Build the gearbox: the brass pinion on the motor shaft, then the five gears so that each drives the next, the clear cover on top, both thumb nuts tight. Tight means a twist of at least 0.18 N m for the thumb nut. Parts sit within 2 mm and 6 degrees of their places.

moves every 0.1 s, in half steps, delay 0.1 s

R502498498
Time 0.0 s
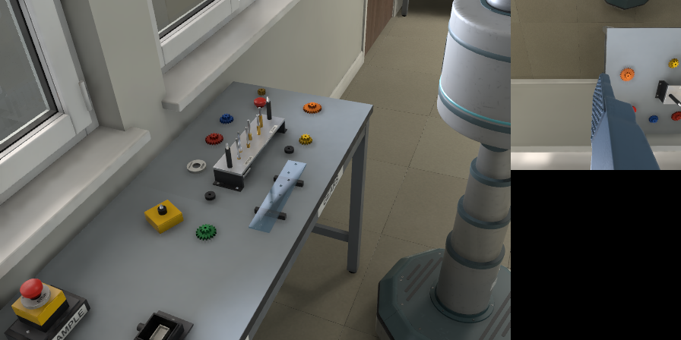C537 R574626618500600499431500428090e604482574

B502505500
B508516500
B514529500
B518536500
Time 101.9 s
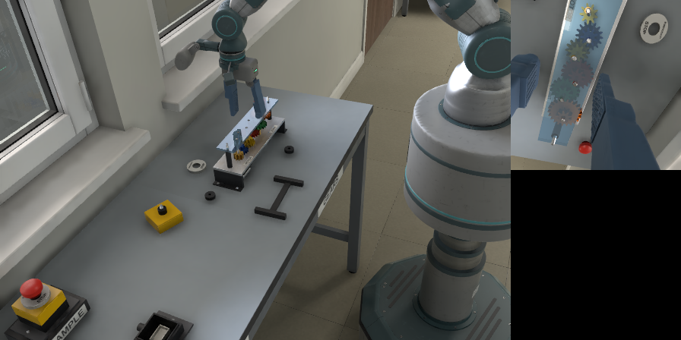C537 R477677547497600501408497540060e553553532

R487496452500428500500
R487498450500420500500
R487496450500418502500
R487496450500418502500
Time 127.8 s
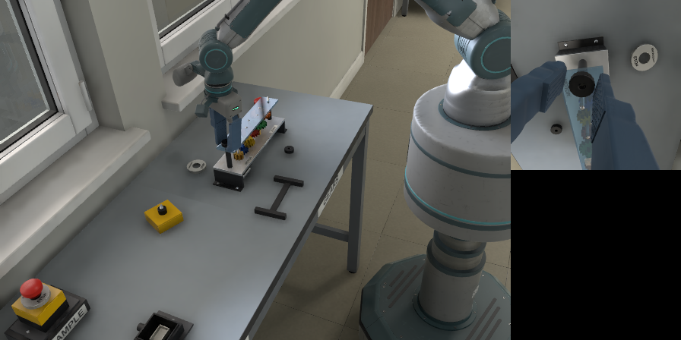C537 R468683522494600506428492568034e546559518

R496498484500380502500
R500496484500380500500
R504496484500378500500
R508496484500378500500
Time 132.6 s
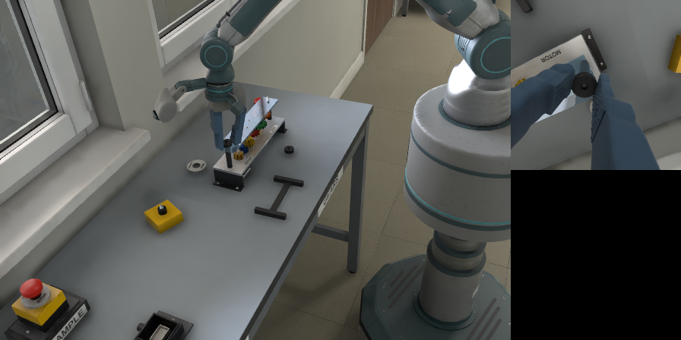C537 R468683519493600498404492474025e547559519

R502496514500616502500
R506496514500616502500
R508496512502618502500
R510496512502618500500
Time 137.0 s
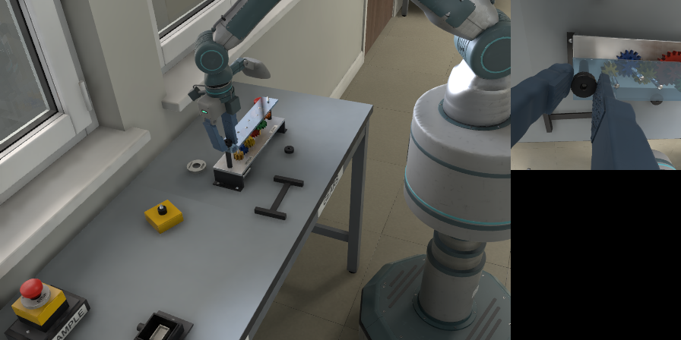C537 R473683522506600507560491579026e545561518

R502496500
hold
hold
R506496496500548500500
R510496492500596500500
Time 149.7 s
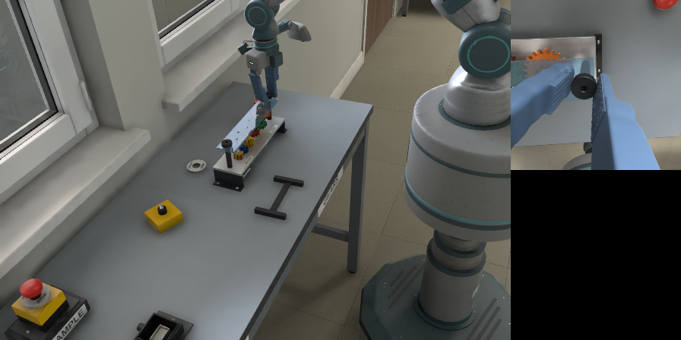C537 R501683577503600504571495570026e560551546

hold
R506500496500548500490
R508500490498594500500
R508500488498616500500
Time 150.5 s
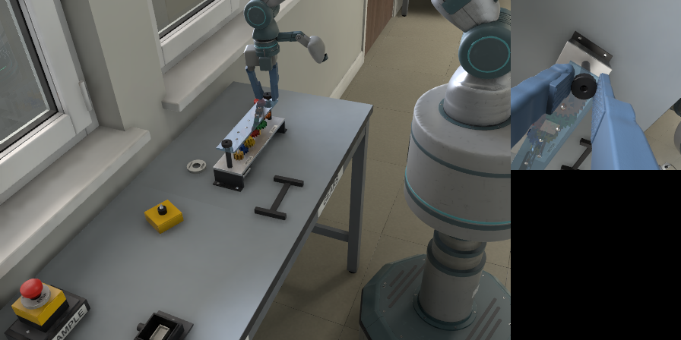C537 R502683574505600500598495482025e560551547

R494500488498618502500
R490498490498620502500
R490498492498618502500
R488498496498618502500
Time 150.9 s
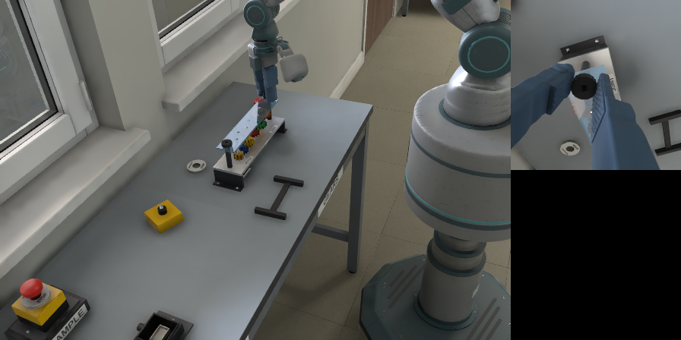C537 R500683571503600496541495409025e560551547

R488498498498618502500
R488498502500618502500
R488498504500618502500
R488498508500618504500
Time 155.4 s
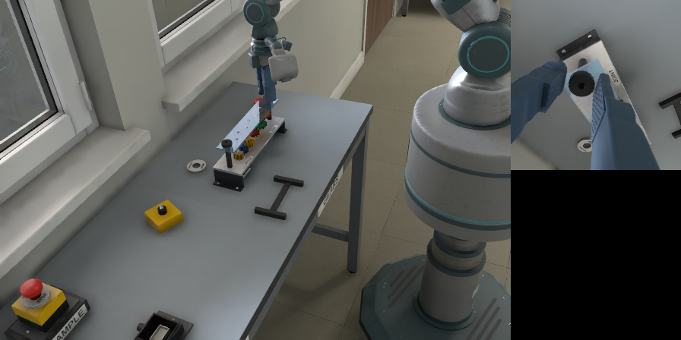C537 R500683570502600492532491406033e560551547

R512498514500380500500
R508496516502380500500
R506496516502380500500
R502496516502380500500
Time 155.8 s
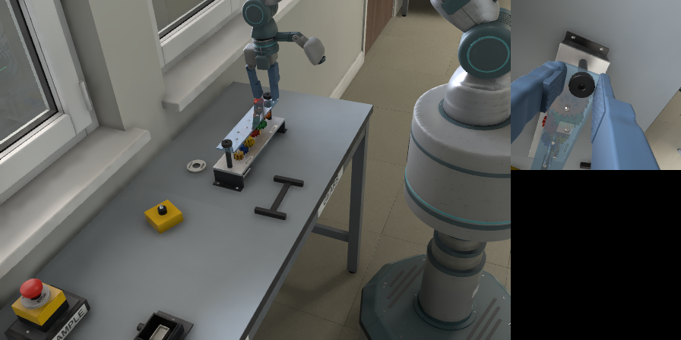C537 R502683573508600497596491475033e559552547

R498498516502382500497
R494498512502396500500
R494498506502418500467
R496496502502454500500
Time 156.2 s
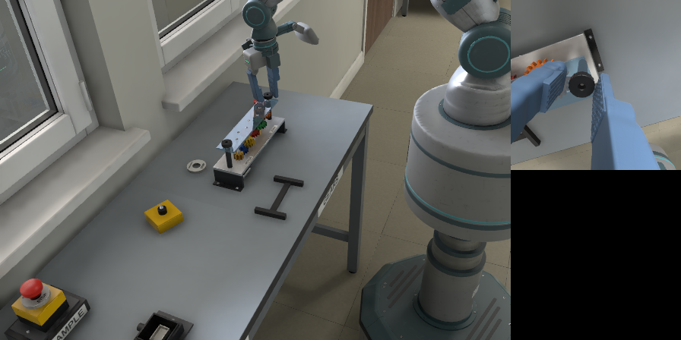C537 R502683577507600504584492554032e559551546

hold
hold
hold
hold
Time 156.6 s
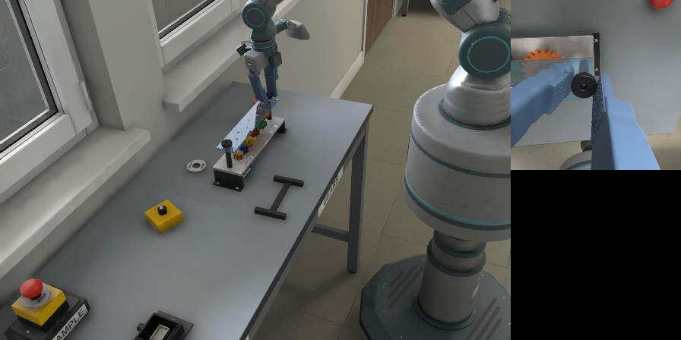C537 R501683577507600506571491570026e559551546

hold
hold
R504494500
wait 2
R506494494500546500500
R510494490498594500500
R508494486498616502500
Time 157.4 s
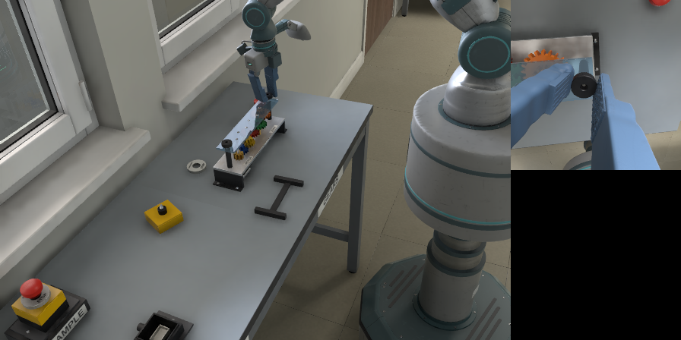C537 R501683577507600506578491561026e559551546

R506494486500618502500
R504494484498618500500
R500494486498616500500
R498494486498616502500
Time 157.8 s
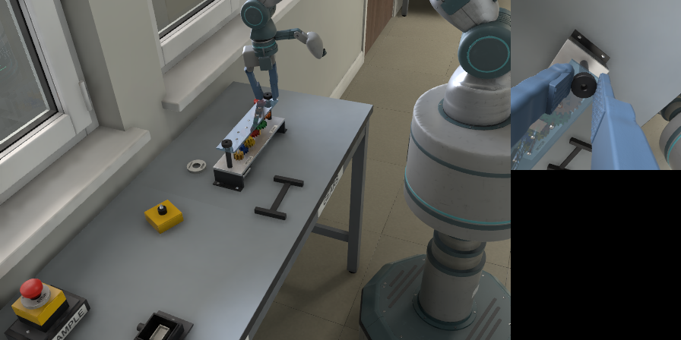C537 R502683574509600499598491481026e559552546

R494494488498618502500
R492494490498618502500
R490494492500616502500
R488494496500616502500
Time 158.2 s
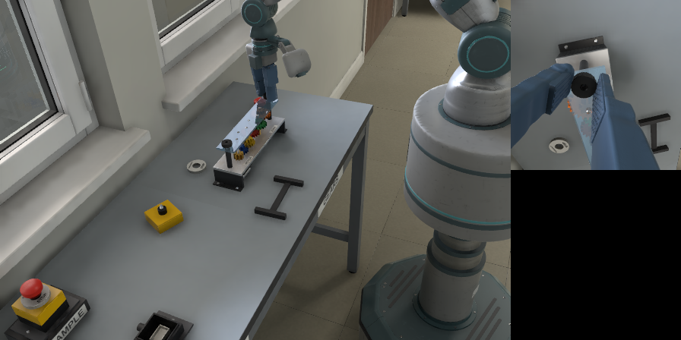C537 R501683572506600493559491419026e559552547

R488494498500618502500
R488494502500618502500
R488494504500616502500
R490494508500616502500
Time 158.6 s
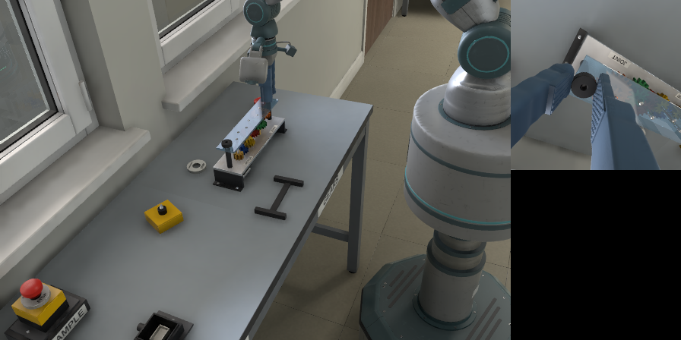C537 R498683571498600492468491406026e560551548

R492494510500618502500
R494494512502618502500
R498494514502618502500
R500494514500616502500
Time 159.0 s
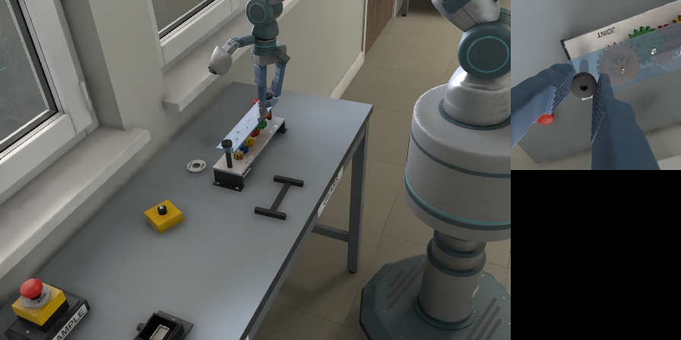C537 R495683573493600496408492463026e561550547

R504494514500616502500
R506494514500618500500
R510494512500618500500
R512494510502618500500
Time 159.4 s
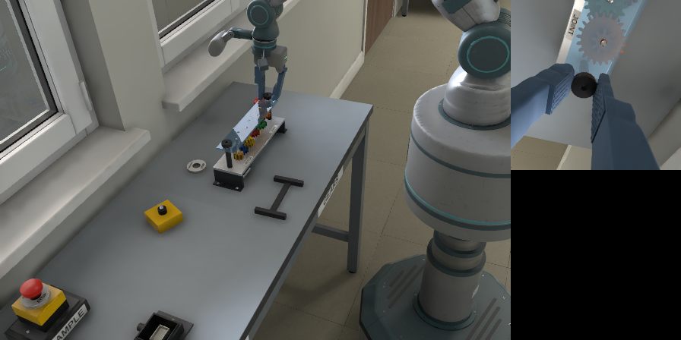C537 R495683576493600503411492545026e561550546

R514494508502618500500
R516494506500618500500
R516494504500610500500
R512494502500570500500
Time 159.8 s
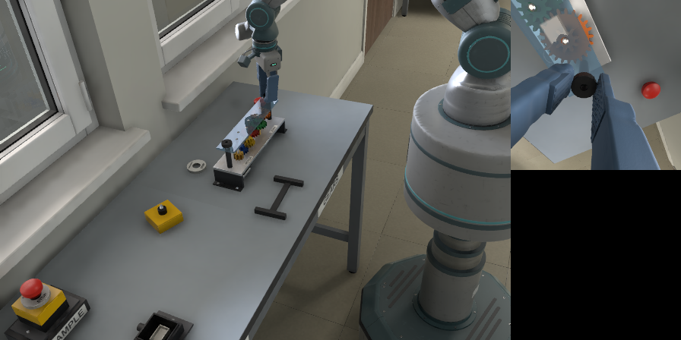C537 R498683578498600508476492597026e560550545

hold
hold
hold
R504494500500500500510
R504494500500500500508
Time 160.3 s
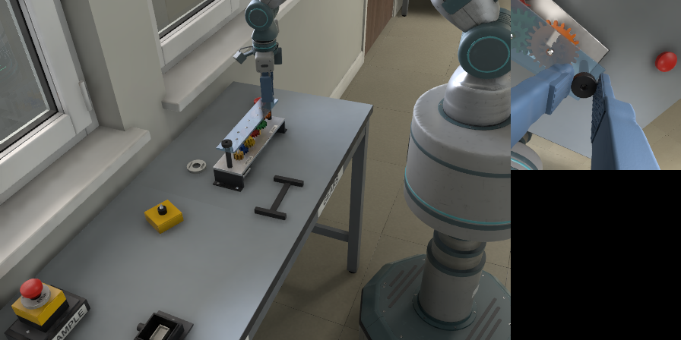C537 R499683578500600509506491599026e560550545

hold
hold
hold
R502498502500496500500
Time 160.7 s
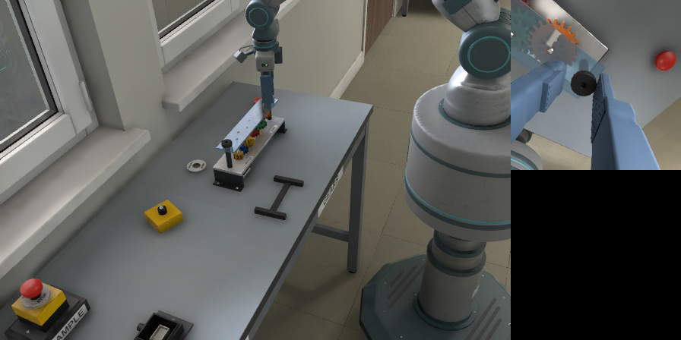C537 R499683578500600509507491599034e560550545

R498498502500470500500
R492498502500426500500
R488498498500392500500
R488498492500380500500
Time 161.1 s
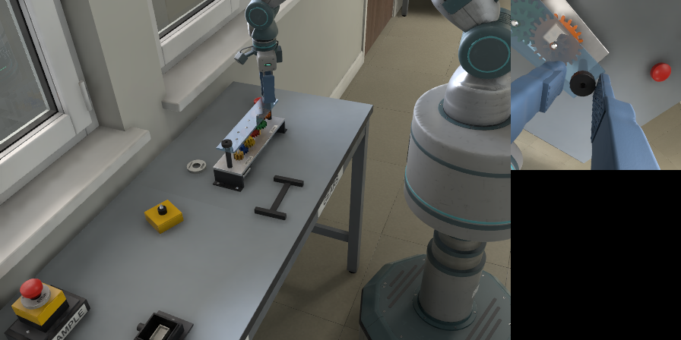C537 R498683578499600508482492598034e560550546

R488498488500378500500
R490496486500380502500
R496496486500380502500
R500496484500380500500
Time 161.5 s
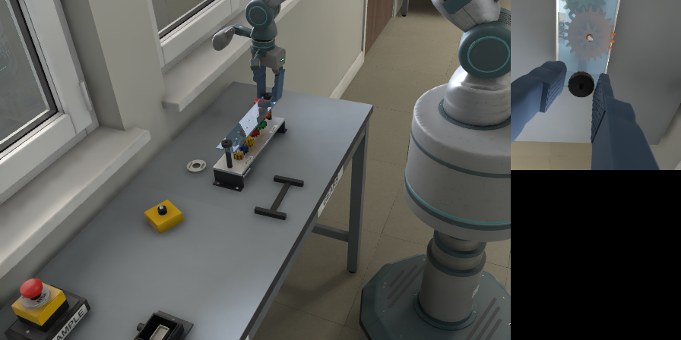C537 R495683576493600504413492549034e561550546

R504498482500378500500
R506498482498378500500
R510498484498380500500
R512498488498380500500
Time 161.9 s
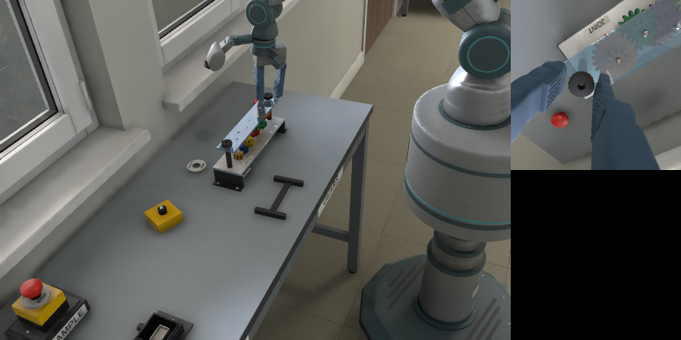C537 R495683573492600499404492475034e561550546

R516498490498380500500
R518496492500380500500
R520496495500380500500
R520496499500380498500
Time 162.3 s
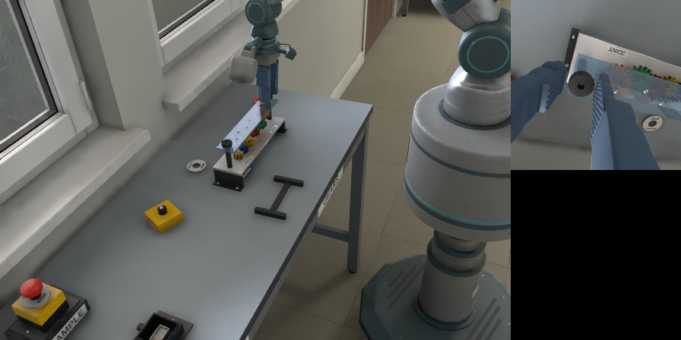C537 R497683570497600492468491406034e561551547

R520498503500380498500
R518498506500380498500
R516498510500380500500
R514498514500380500500
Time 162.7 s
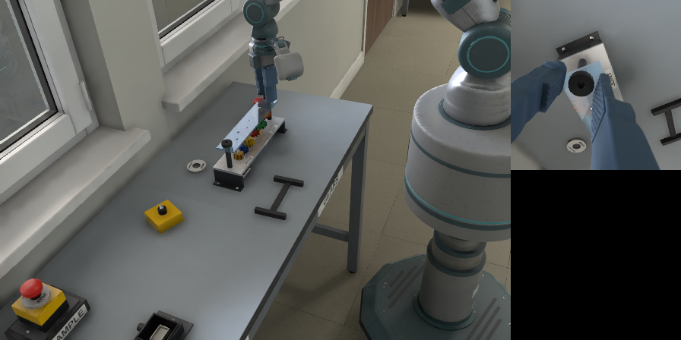C537 R501683571504600492552491415034e560551547

R512498516502380500500
R508496516502380498500
R504496516502380498500
R498498516502380500500
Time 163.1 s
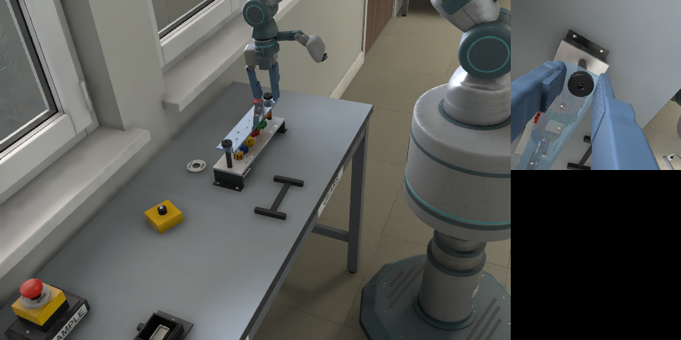C537 R503683573508600497596492475034e560551547

R496498514502388500496
R494496510502406500500
R494496504500436500466
R498496502500470502500
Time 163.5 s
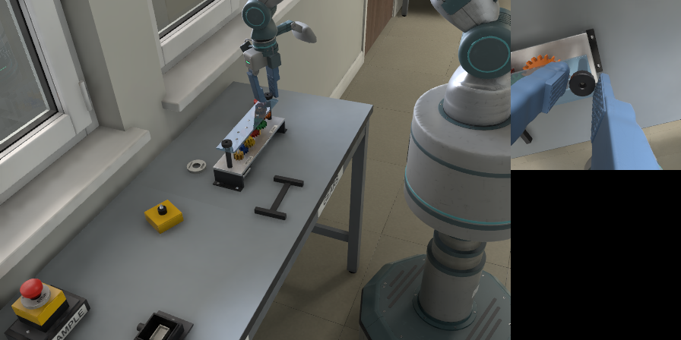C537 R502683576508600504583491554031e559551546

hold
hold
hold
hold
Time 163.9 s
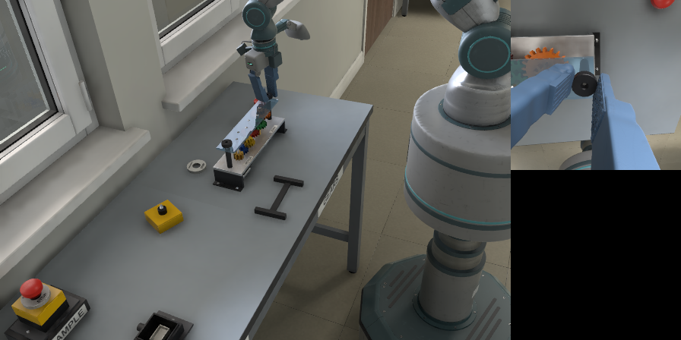C537 R501683577506600506570491571025e559551546

R506498496500548500500
R508498492500596500500
R508498488500618500500
R506498488498618500500
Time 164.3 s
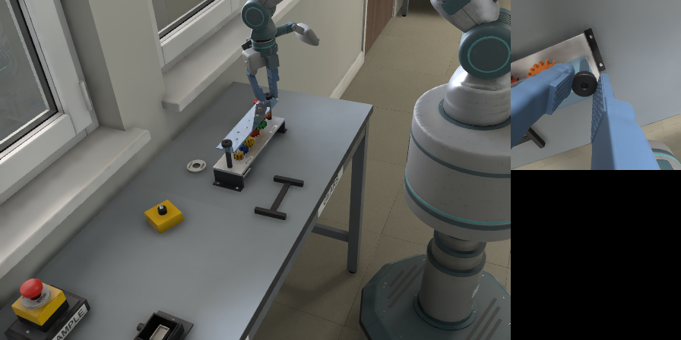C537 R502683575509600503594491534025e559552546

R504498488498618502500
R500498488500616502500
R498498488500616500500
R496498490498618500500
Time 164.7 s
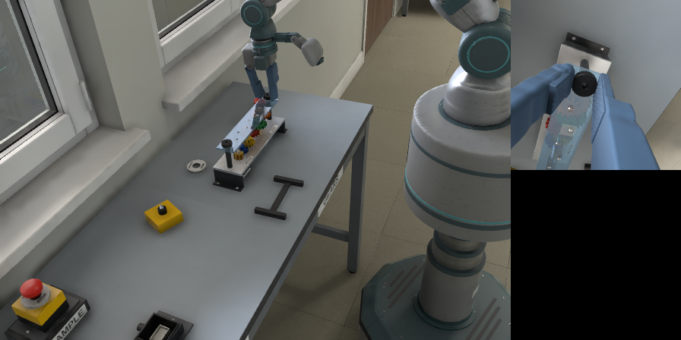C537 R502683573508600497592491461025e559552547

R494498490498618502500
R492498492500618502500
R490498496500618502500
R490498498500618502500
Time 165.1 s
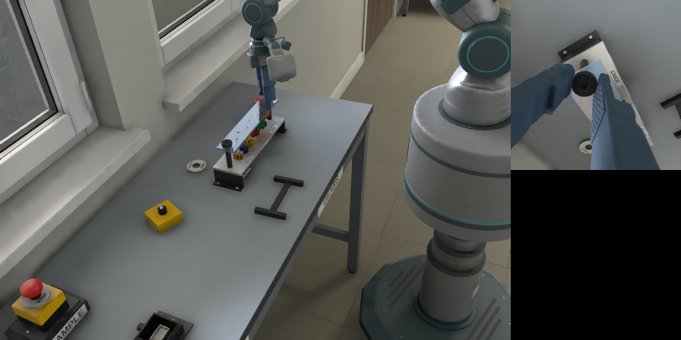C537 R499683571503600492520491402025e560552547

R490498502500618502500
R490498504500618502500
R492498506500618502500
R494498508500616502500
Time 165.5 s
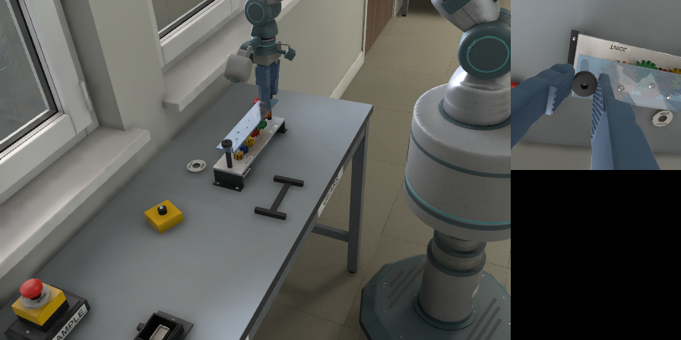C537 R496683572496600493439492421025e560551547

R496496510500616502500
R498496512500618502500
R500496512500618502500
R502496512500618502500
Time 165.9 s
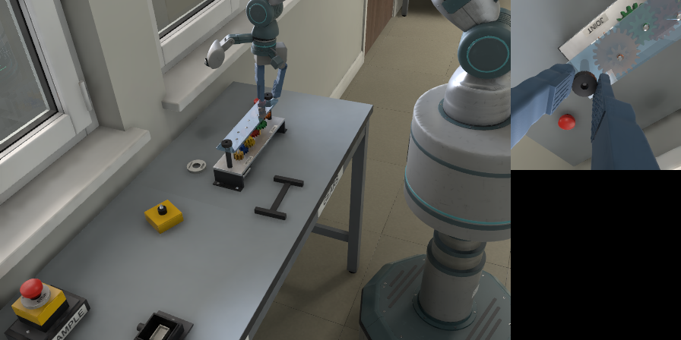C537 R495683574492600499401492494025e561550547

R506496512500618502500
R508496512502618502500
R510498510502616500500
R512498508502616500500
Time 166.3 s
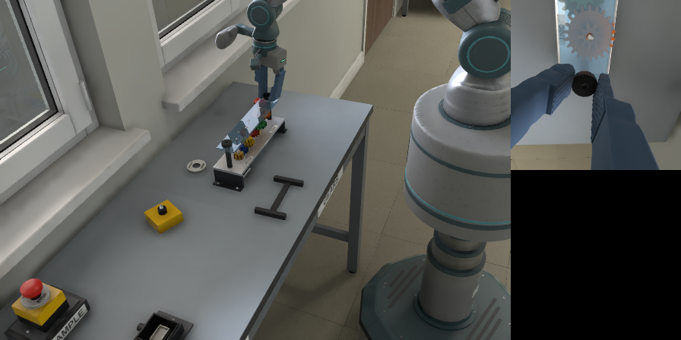C537 R496683577494600505430492571025e561550546

R514498506500618500500
R514498504500610500500
R510496502502570500500
hold
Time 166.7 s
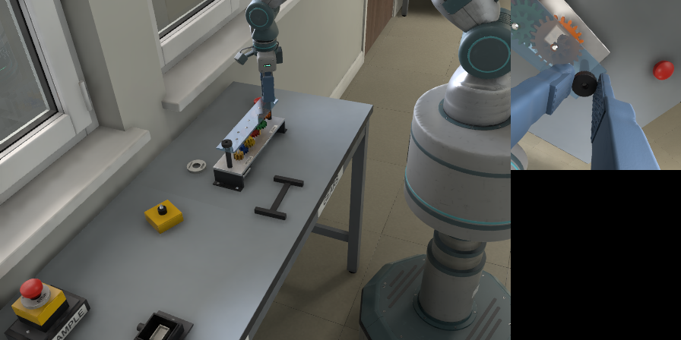C537 R499683578500600508502492600025e560550546

R502496500500504500500
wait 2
R502496500500500500510
R502496500500500500508
hold
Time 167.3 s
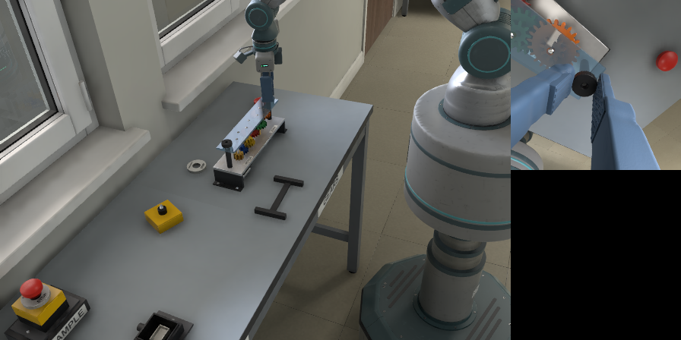C537 R499683578501600508507492599025e560551545

hold
R502498500
R502498502500498500500
R502498504500488500500
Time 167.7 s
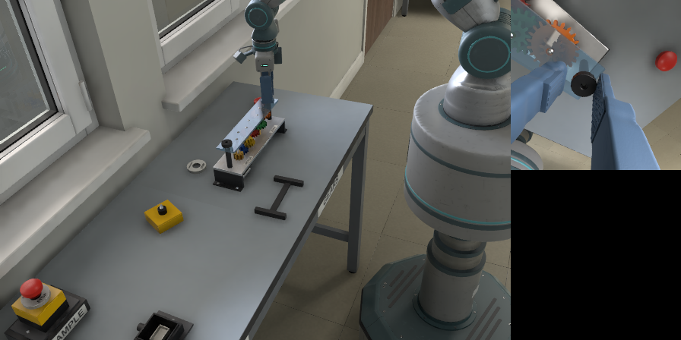C537 R499683578501600508507492599033e560551546

R496498502500448500500
R490498498500406500500
R486496494500384500500
R488496492500378502500
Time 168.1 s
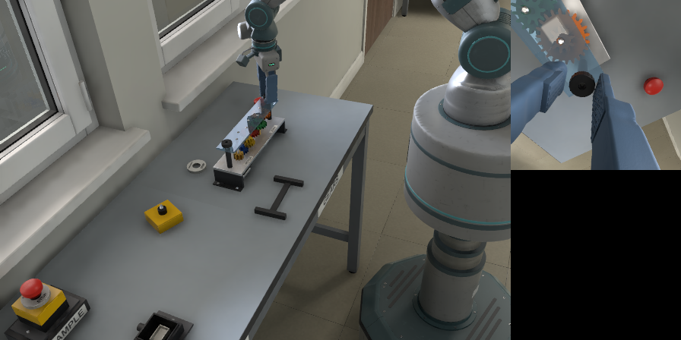C537 R497683578497600508461492592033e560551546

R490498488500378502500
R494498486500380502500
R498498482500380500500
R502496484500380500500
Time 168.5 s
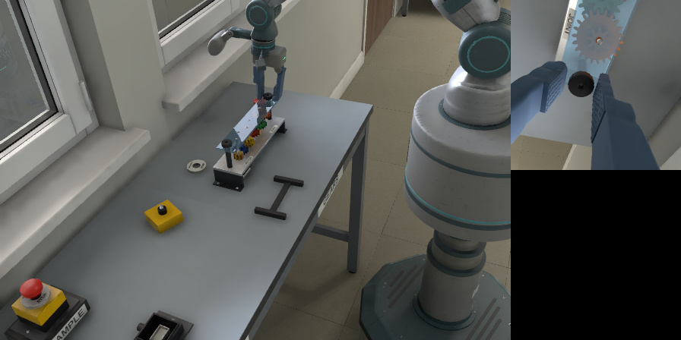C537 R494683576492600503405492529033e561550546

R506496482498380500500
R508498484498380500500
R512498486498378500500
R514498488498378500500
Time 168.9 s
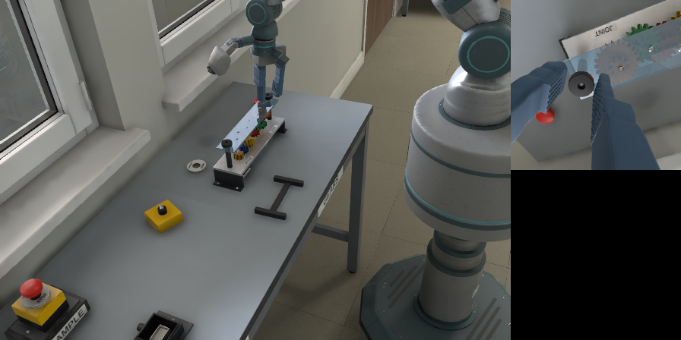C537 R495683572493600496417492445033e561550547

R516496492500380500500
R518498494500380500500
R520498497500380500500
R520498501500380498500
